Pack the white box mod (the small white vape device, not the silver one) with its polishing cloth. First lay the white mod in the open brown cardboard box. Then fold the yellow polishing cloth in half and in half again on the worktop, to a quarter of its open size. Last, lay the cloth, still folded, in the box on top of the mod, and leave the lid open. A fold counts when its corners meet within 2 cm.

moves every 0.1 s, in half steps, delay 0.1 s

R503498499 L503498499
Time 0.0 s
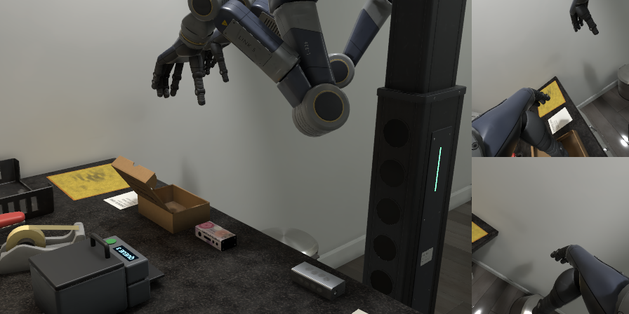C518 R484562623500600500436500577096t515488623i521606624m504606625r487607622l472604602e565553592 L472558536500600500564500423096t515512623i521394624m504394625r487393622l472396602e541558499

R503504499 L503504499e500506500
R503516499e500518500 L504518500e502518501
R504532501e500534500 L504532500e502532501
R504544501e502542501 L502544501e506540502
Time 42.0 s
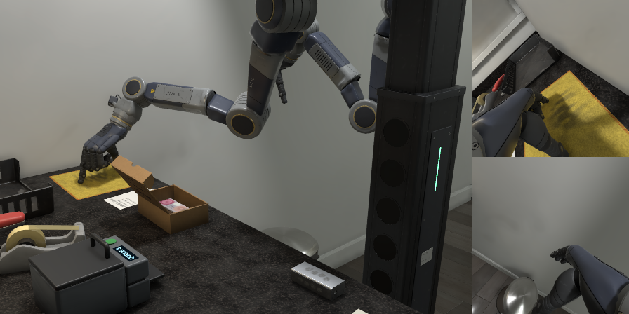C518 R527582646500600500436500577096t515488623i521606624m504606625r487607622l472604602e590584596 L414618573499600500579501562070t515512623i515398625m506457574r490460566l479461560e510576561

L532502516501496498500i501495498
L529500515501496498500
L518486509500498500500
L510468502i500499500
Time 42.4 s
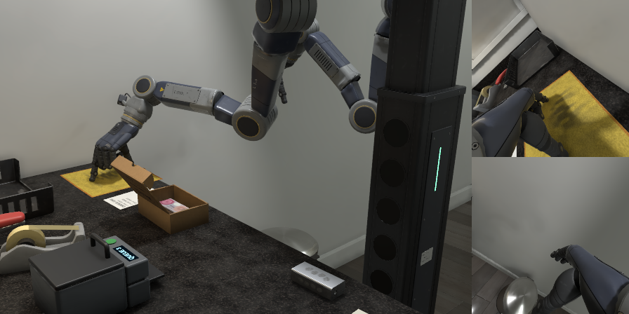C518 R527582646500600500436500577096t515488623i521606624m504606625r487607622l472604602e590584596 L420618577500600500577500564071t515512623i516396624m506457574r490460566l479461560e513577561

L506456500499502508500t500493502i499507502m500500499r500500499l500500499
L509454505496504516500t501486503i500514503m500500497r500500497l500500497
L512464507495504519500t500496501i499502501m500500501r499500500l499500500
L514474507496504522500t500494501i500504501m500500501r500499500l500500501
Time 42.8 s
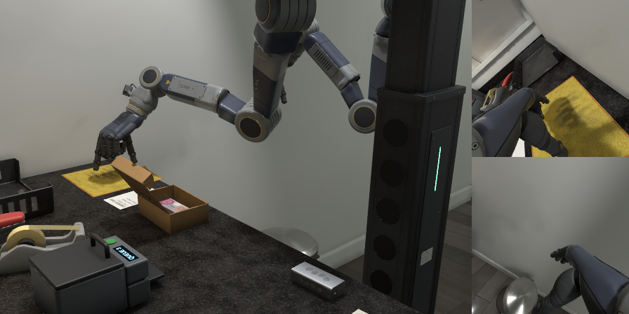C518 R527582646500600500436500577096t515488623i521606624m504606625r487607622l472604602e590584596 L421609578492600498578507562056t515503625i515406627m506457572r490460564l479461558e516578559

L513482505496504518500t500503499i500496499r500500502
L509486505497504514500t500495501i500506501m500500499r501500500l501500500
Lt500486501i500514501m500500497r500500497l500500498
L503498499t500477501i501523501m500500497l501500497
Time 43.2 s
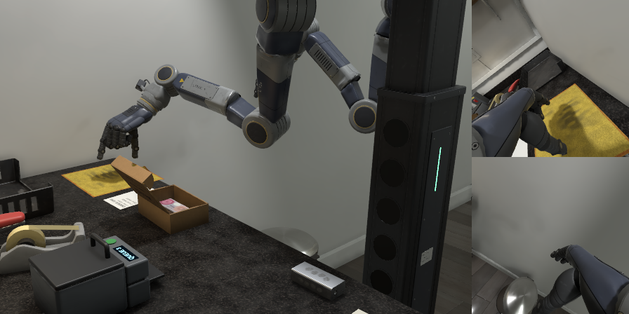C518 R527582646500600500436500577096t515488623i521606624m504606625r487607622l472604602e590584596 L423606579479598496578519560054t515501626i515407627m506457573r490460566l479461559e519580555

Lt500508498i500491498m500500502r500500501l500500501
Lt500516498m500500503r500500502l500500502
Lr500500502
Lr500500501
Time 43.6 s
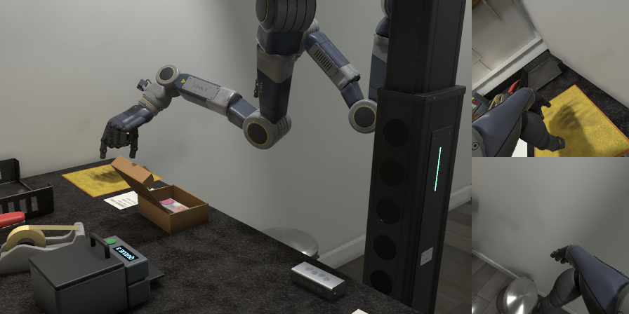C518 R527582646500600500436500577096t515488623i521606624m504606625r487607622l472604602e590584596 L423606579479598496578519560053t515499625i515407626m506457574r490460565l479461559e519580555

L501498498
hold
L501498498
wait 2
L498506495500498494500t500502500i500498500
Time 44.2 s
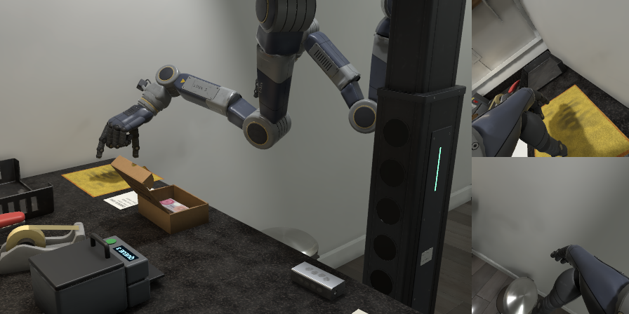C518 R527582646500600500436500577096t515488623i521606624m504606625r487607622l472604602e590584596 L423606579480598496578519560061t515505625i515402625m506457574r490460566l479461559e519580555

L491516490503498486500t500505499i500496499
L487522489505498481500t500505499i500495499
L485526488505496476500
L489532490503496480500t500503499i500497499
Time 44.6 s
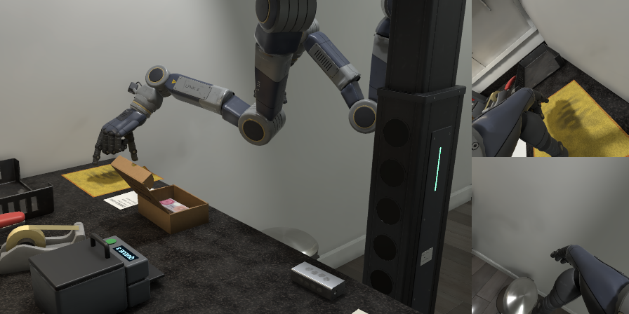C518 R527582646500600500436500577096t515488623i521606624m504606625r487607622l472604602e590584596 L421610577491600498579508561069t515510624i515396624m506457574r490460566l479461559e516579558

L492534493502498488500
L497532497502500494500
L501526498
L508514503
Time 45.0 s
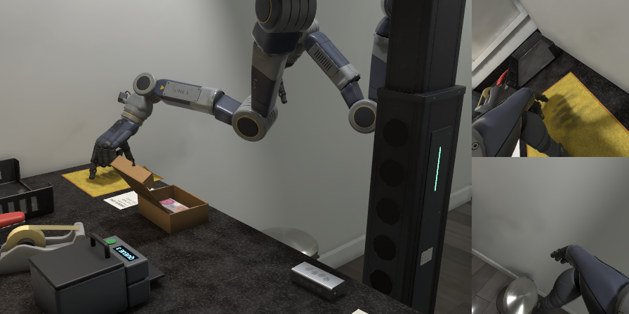C518 R527582646500600500436500577096t515488623i521606624m504606625r487607622l472604602e590584596 L419617576500600500578500563071t515512623i515395624m506457574r490460566l479461559e512577561

L511504506499498502500
L512500507
L511498506500498500500i501500500
L507484505
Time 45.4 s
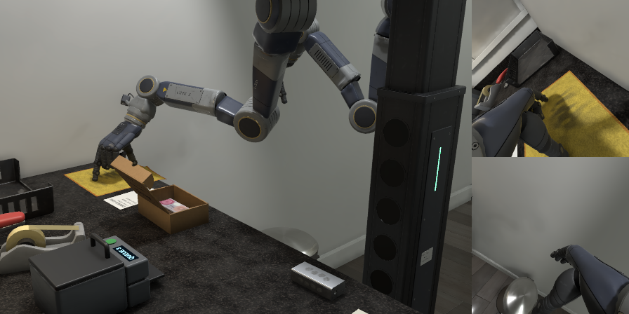C518 R527582646500600500436500577096t515488623i521606624m504606625r487607622l472604602e590584596 L421618577500600500577500563072t515512623i515394624m506457574r490460566l479461559e513577560

L506468502t500498501i500502501
L508458503499502508500
L509454503496504516500t500495501i499505501
L513462505495504519500i500504501
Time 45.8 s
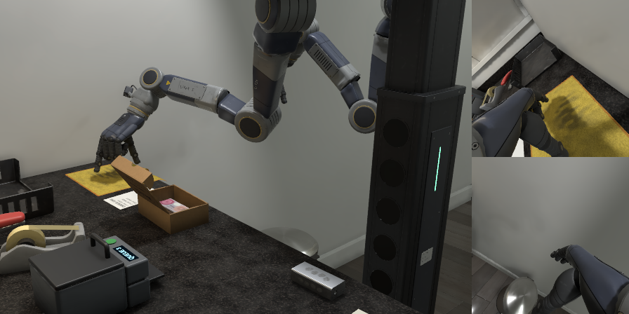C518 R527582646500600500436500577096t515488623i521606624m504606625r487607622l472604602e590584596 L422611578496600499578504563069t515511624i515396624m506457574r490460566l479461559e514577560

L514474507496504522500t500495501i500504501
L511482506496504518500t500496501i500505501
L507488505497504514500t500489503i500513503m500500498r500500498l500500498
L506494502t500500501i500502501m500500499r499500500l501500500
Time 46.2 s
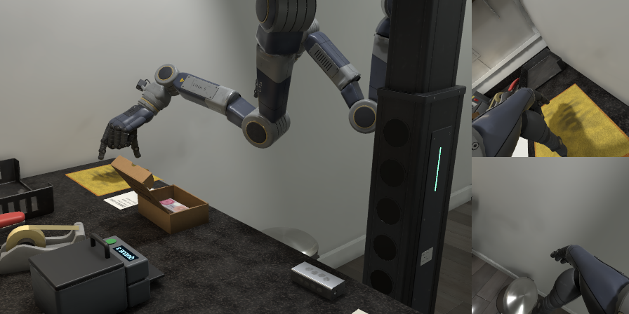C518 R527582646500600500436500577096t515488623i521606624m504606625r487607622l472604602e590584596 L424606579481598496578517560060t515505625i515403626m506457574r490460566l479461559e518580556

Lt500493501i500509501m500500498r500500499l501500499
Lt500484501i501518500m500500497r500500497l500499498
Lt501475501i502526499m500500497l500500497
L502498501499500502500t500509498i500488498m500500503r500500502l500500502
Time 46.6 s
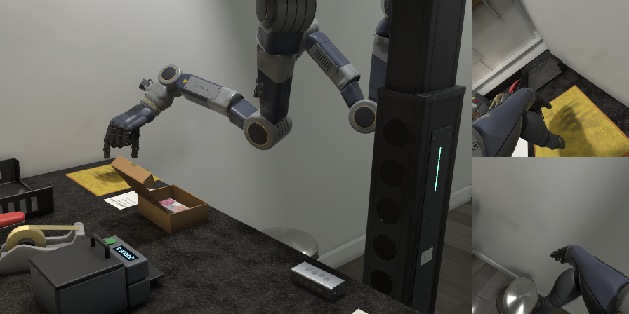C518 R527582646500600500436500577096t515488623i521606624m504606625r487607622l472604602e590584596 L424606580479598496578519560030t515486627i516426627m506456570r490460563l479460557e519581554

L511498506499502508500t500507497i499490498m500500504r500500502l500501503
L520500514496504518500t500507497i499490498r500500502l500500502
L529500519493506525500t500505498i500494498r500500501l500500501
L533502525493508531500t500503500i500496500
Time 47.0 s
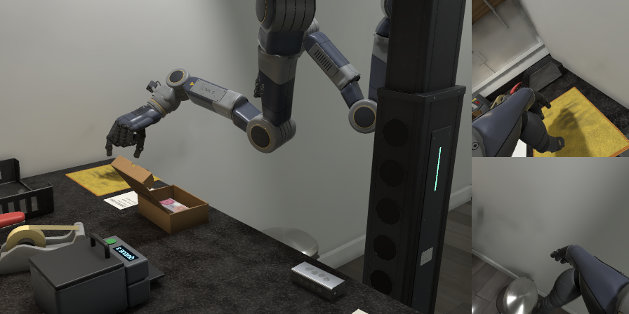C518 R527582646500600500436500577096t515488623i521606624m504606625r487607622l472604602e590584596 L427606582470595494577528557043t515493625i515414626m506456574r490460565l478461559e521582552

L537502527494508534500t500503500i500497500
L537504527494508534500t500499500i500502500
L537506527494508534500t500494500i500507500m500500499l501500499
L537510527491508535500t500498500i500503500m500500499l501500500
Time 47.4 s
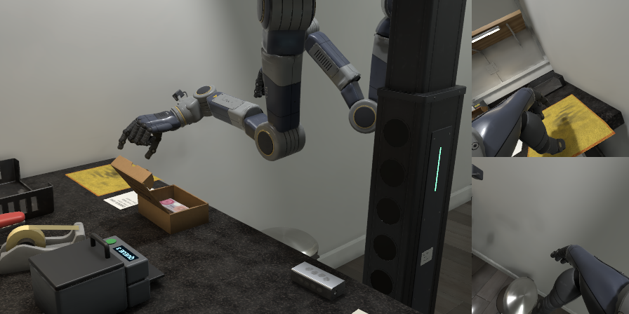C518 R527582646500600500436500577096t515488623i521606624m504606625r487607622l472604602e590584596 L434606589444582492569552550045t515495625i515413625m506456574r490460566l479461560e526585540

L536516524491508535500m500500501
L532524518494510534500t500495500i500505500m500500499r500500499l500500499
L525540513494510534500t500498500i500503500m500500501r500500501l499500500
L517554506493508531500t500497500i500505500r500500501l500500501
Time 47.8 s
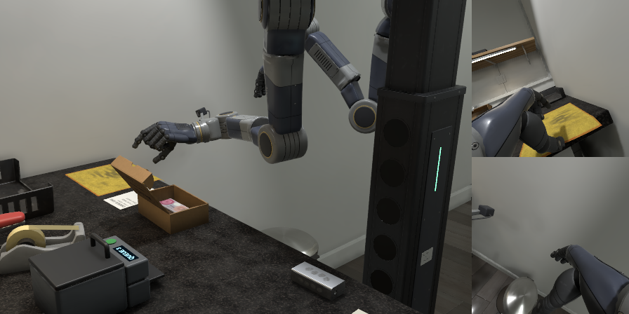C518 R527582646500600500436500577096t515488623i521606624m504606625r487607622l472604602e590584596 L440612593423563492555572541039t515491625i515418626m506456574r490460565l479461559e527585538

L510552502495506526500t500497500i500503500m500500501l500500501
L503542497497504520500i500505500
L493524491498502512500t500497500i500504500
L487512484499502504500t500496500i500505500
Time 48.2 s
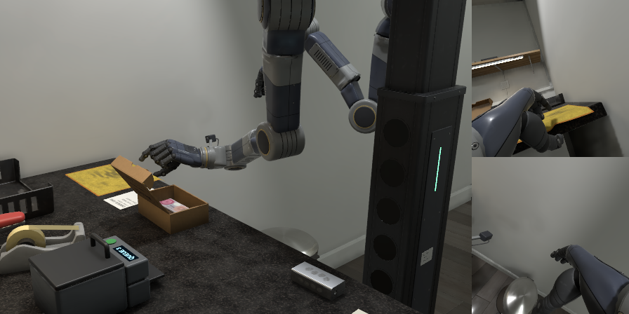C518 R527582646500600500436500577096t515488623i521606624m504606625r487607622l472604602e590584596 L440620593414550493544582537034t515488625i515422626m506457575r490460566l478461560e525585541

L483504483
L484498486t500492500i500505500
L491492490t500496500
L498488495t500496500i500505500
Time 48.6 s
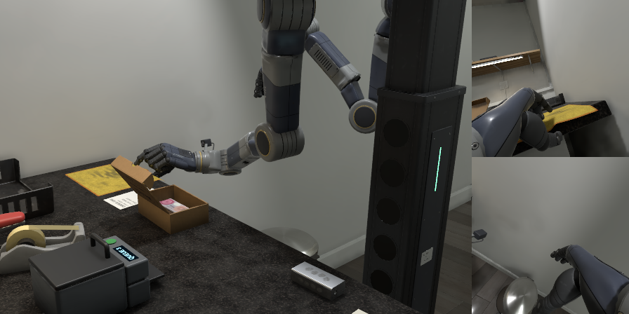C518 R527582646500600500436500577096t515488623i521606624m504606625r487607622l472604602e590584596 L437620590414550493545582536024t515481625i515428626m506457575r490460566l478461560e525585540

L503486499t500496500
L504486501t500495500i500505500
L504484501t500495500
L504486501t500495500i500505500
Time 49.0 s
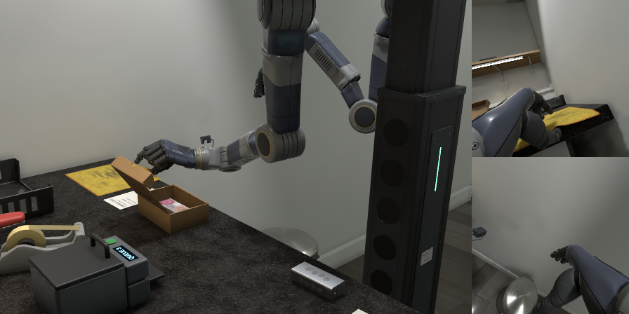C518 R527582646500600500436500577096t515488623i521606624m504606625r487607622l472604602e590584596 L437618590414550493545582536018t516477625i515432626m506457575r490460566l478461560e525585539

L504494501t500495500
L504502500t500495500i500505500
L504504501t500495500
L504504501t500497499i500504499m500500499r500500499
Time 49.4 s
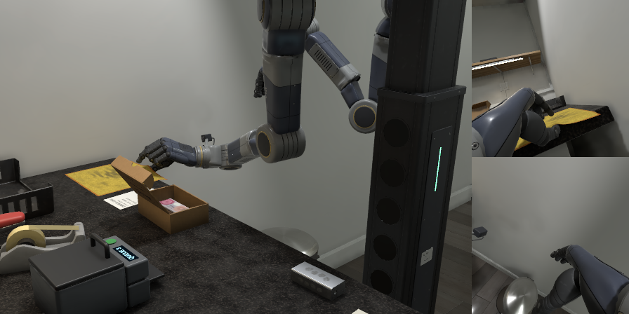C518 R527582646500600500436500577096t515488623i521606624m504606625r487607622l472604602e590584596 L438617591414550493545582536010t516471625i516437626m506457575r490460566l478461560e526585538

L504504501t500491497i501509497m500500498r500500498l501500498
L504504501t499495500i500505500m500500499r499500500l501500500
L506504502t499498501i500501501m500500501r500500501
L506504502t500500501i500501501m500500501r500500501l500500501
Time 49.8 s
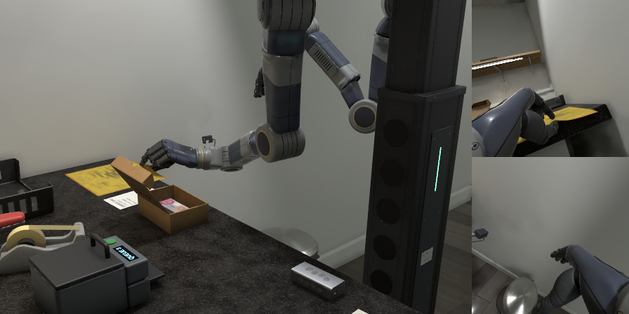C518 R527582646500600500436500577096t515488623i521606624m504606625r487607622l472604602e590584596 L439618591414550493545582536000t515464624i516444625m506456573r490460566l479461559e525585539

L504502501t500496500i501504500
Lt500495500
Lt500495500i501504500
Lt500496500i500504500
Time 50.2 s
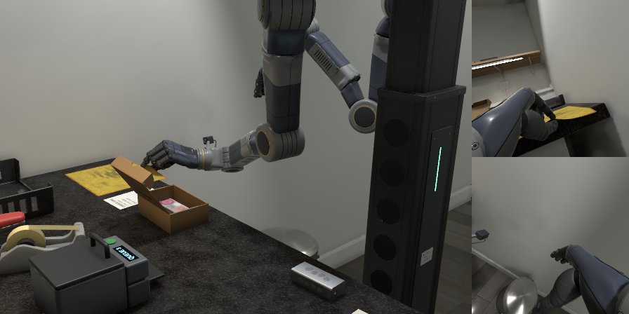C518 R527582646500600500436500577096t515488623i521606624m504606625r487607622l472604602e590584596 L439619592414550493545582536000t515461624i517447626m506457574r490460566l479461560e525585540

Lt500495500i500505499
Lt500493499i501506498
Lt500493499i500502499
Lt501491497i501509497m500500499r500500499l500500499
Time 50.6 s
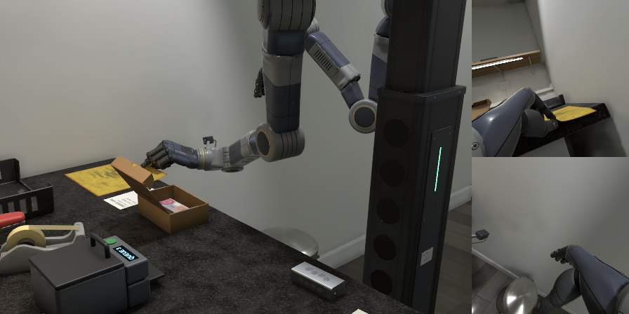C518 R527582646500600500436500577096t515488623i521606624m504606625r487607622l472604602e590584596 L439619592414550493545582536000t515461626i517448626m506457574r490460566l479461560e525585540

Lt502483494i503515494m500500497r500500497l500500497
Lt503478491i504520491l501500497
Lt501477491i502520491m500500497r500500497
Lm500500497r500500497l501499497
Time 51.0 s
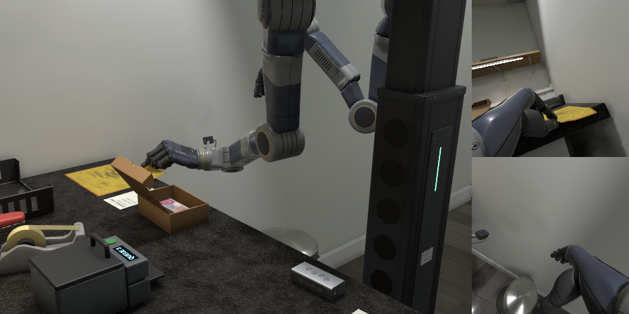C518 R527582646500600500436500577096t515488623i521606624m504606625r487607622l472604602e590584596 L439619592414550493545582536000t516461625i518449626m506456571r490460563l479461557e525585540

Lt502477492m500500497r500500497
Li503521491m500500497r500500497l500500498
Lm500500497r500500497l500500498
Lm500500497l500500498
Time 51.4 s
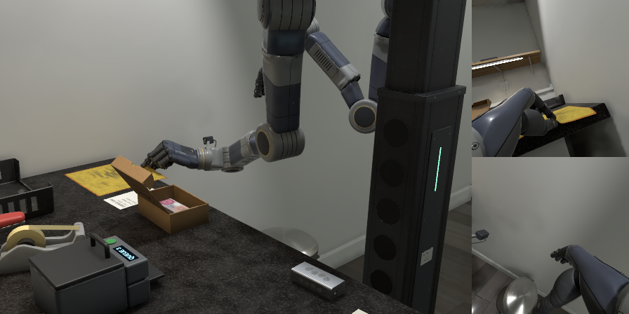C518 R527582646500600500436500577096t515488623i521606624m504606625r487607622l472604602e590584596 L439619592414550493545582536000t515460626i517448626m506456567r490460560l479460554e525585540

Lm500500497r500499498l500499498
hold
Lm500499498r500499499l500499499
Lr499499499l500499499
L501496498505500498500m500499499
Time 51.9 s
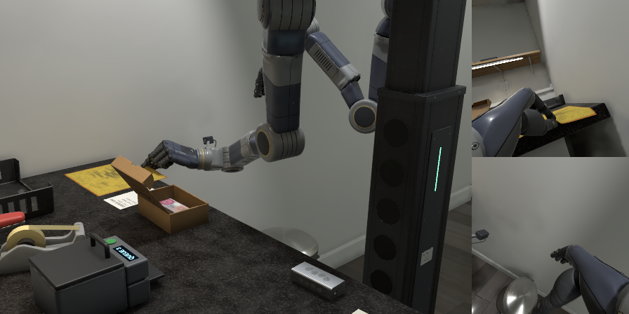C518 R527582646500600500436500577096t515488623i521606624m504606625r487607622l472604602e590584596 L439619592414550493545582536000t514460626i517448626m506456563r490459557l478459552e525585540

L499494497510500489500r500499499l500499499
L498492495516500480500r500499499
L496490494520500475500r500498499
L496490494521500473500
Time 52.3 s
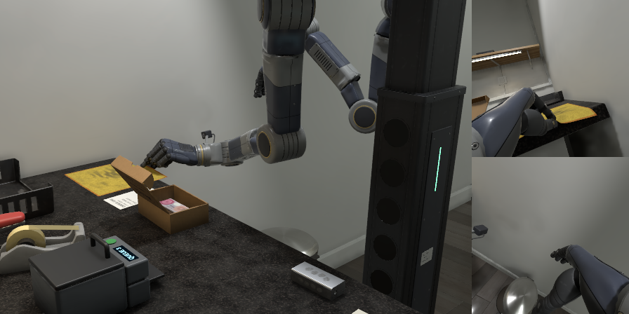C518 R527582646500600500436500577096t515488623i521606624m504606625r487607622l472604602e590584596 L439618591420559498553573544000t514460626i517448626m506455563r490458556l478458551e526585535

L496488494522500474500
L496488494523500472500
L494490493523500472500
L494490493523500472500
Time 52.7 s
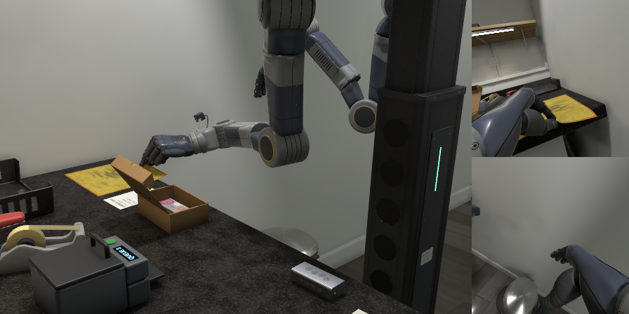C518 R527582646500600500436500577096t515488623i521606624m504606625r487607622l472604602e590584596 L438617591434574510566551555000t514460626i517449626m506455563r490457556l478458551e527586531

L494490493523500472500
L496490494523500472500
L495490492523500472500
L494490493522500474500
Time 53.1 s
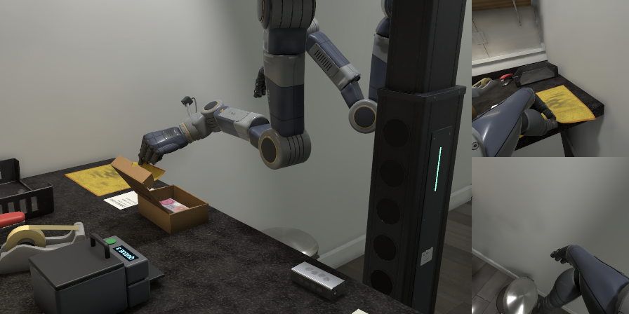C518 R527582646500600500436500577096t515488623i521606624m504606625r487607622l472604602e590584596 L437615590449583523574529561000t514460626i517449626m506455563r490457556l478458551e527586530

L492490493522500474500
L489492490523500472500
L483496483521500472500
L480496480521500472500
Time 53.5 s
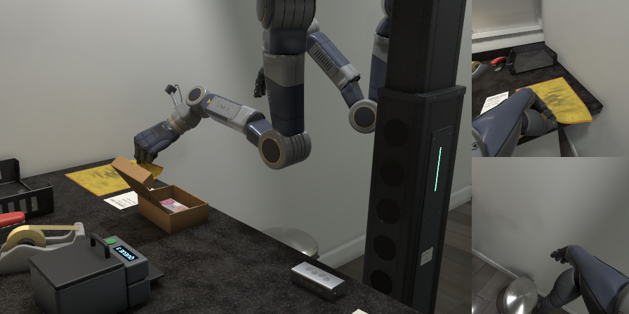C518 R527582646500600500436500577096t515488623i521606624m504606625r487607622l472604602e590584596 L435614588469586540577498564000t514460626i517449625m506455563r490457556l478458551e527586532

L478496479523500472500e496498535
L476496478523500472500
L478498479523500472500
L470500472523500472500
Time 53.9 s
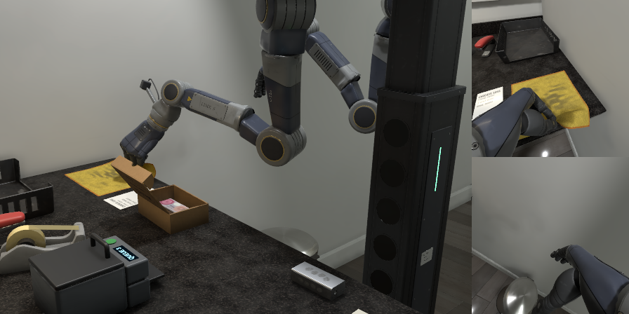C518 R527582646500600500436500577096t515488623i521606624m504606625r487607622l472604602e590584596 L430613585488583555574471561000t513460626i517449625m506455563r490457556l478458551e524585540

L460500464522500474500
L448500455518500479500
L440500448512500485500
L437502447508500490500
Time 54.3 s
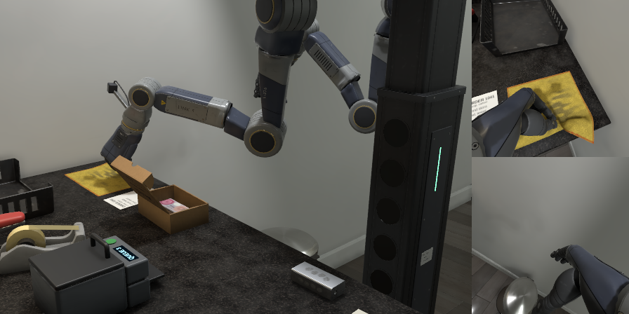C518 R527582646500600500436500577096t515488623i521606624m504606625r487607622l472604602e590584596 L421613577502574567566449555000t513460626i517450625m506455563r490457556l478458551e512581551

L437502445505500493500
L446502455507500492500
L463504467509500488500
L480504480512500485500
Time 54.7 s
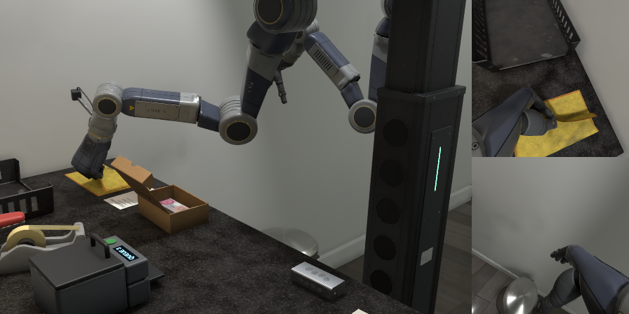C518 R526582646500600500436500577096t515488623i521606624m504606625r487607622l472604602e590584596 L409614567507570571563442551000t513460626i517450625m506455563r490457556l478458551e499576554

L489504490513500483500
L494504493513498483500
L496504494513498483500
L496504494512500485500
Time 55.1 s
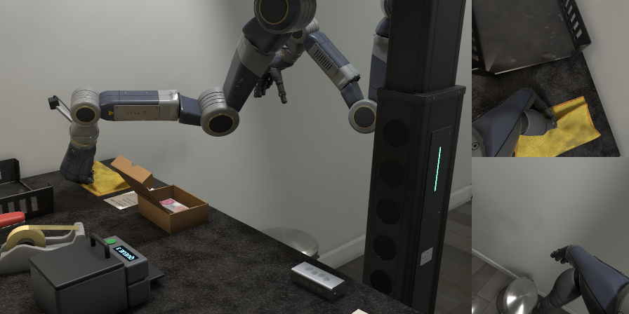C518 R526582646500600500436500577096t515488623i521606624m504606625r487607622l472604602e590584596 L405615564516560578553428544000t513460626i517450625m506455563r490457556l478458551e487570553

L498502495510500489500
L499500497507500492500
hold
hold
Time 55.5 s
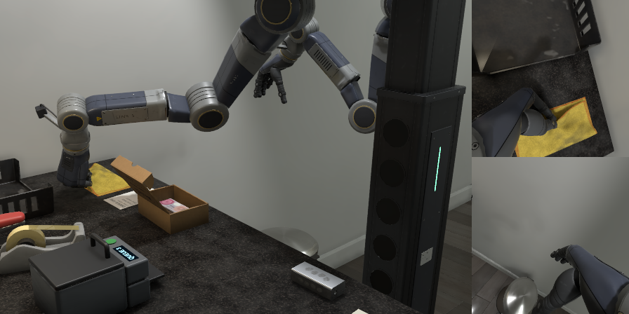C518 R526582646500600500436500577096t515488623i521606624m504606625r487607622l472604602e590584596 L404616563521553582547421539000t513460626i517450625m506455563r490457556l478458551e483568552

hold
hold
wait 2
L504498501
hold
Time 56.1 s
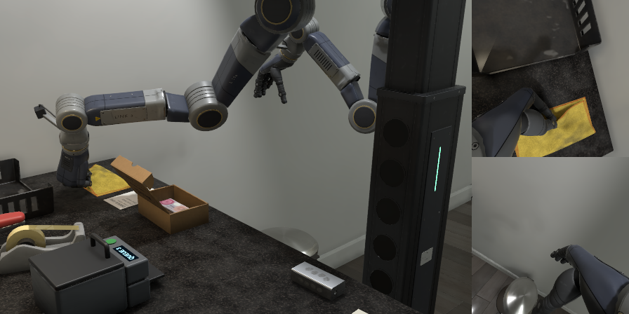C518 R526582646500600500436500577096t515488623i521606624m504606625r487607622l472604602e590584596 L404616563521553582547421539000t513460626i517450625m506455563r490457556l478458551e483568552

hold
L503496499
hold
Lt503481493i503516493m500500501r500500501l500501501
L504494501t503488496i502508497m500501505r500502504l500500503
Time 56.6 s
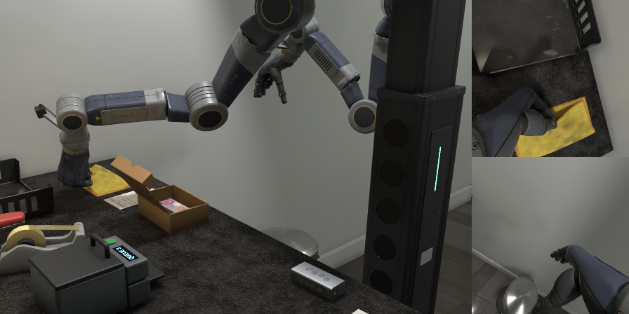C518 R526582646500600500436500577096t515488623i521606624m504606625r487607622l472604602e590584596 L405616563521553582547421539000t513460626i517450625m506455563r490457556l478458551e483568552

L506492502t502501498i499495500m500499507r500502508l501502504
L508492503t502506499i498491500m500501509r500502508l501502507
L504490500t502506499i498491500m500501507
L501488492t501508500i499491500m500500502l500501504
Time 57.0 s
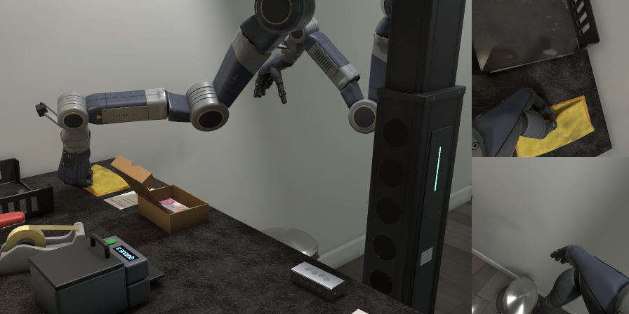C518 R526582646500600500436500577096t515488623i521606624m504606625r487607622l472604602e590584596 L405615564521553582547421539000t514461624i516446625m506455570r490459563l479460556e484568552

L497482480t500507500i499493500m500500501r500500501
L495476468499502502500t500506500i500494500
L495476468496508505500t500507500i500493500
L496478477492518510500t500504500i500496500
